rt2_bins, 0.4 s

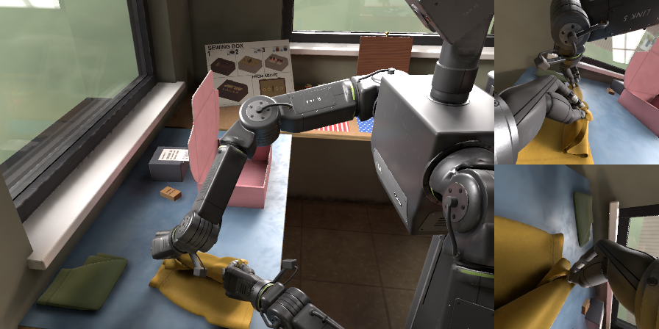R 599 -66 58, -7 -60 -79, 99 2 -10, 0, tips 13 30 105, 15 43 106, 4 43 106, -11 38 102, -23 40 92. L 436 -1 84, 5 -90 -44, -98 4 -19, 0, tips 12 -30 105, 17 -42 105, 3 -43 106, -11 -38 102, -23 -40 92. Base. Camera 422 642 753, -1 -85 -52, -100 2 -1

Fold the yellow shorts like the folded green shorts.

0 129 138 119 117 131 126 255 128 128 128 128 128 128 128 128 128 128 128 128 128 128 128 131 145 113 109 133 130 255 128 123 125 128 130 127 128 129 128 128 128 128 128 128 128 128 128 128
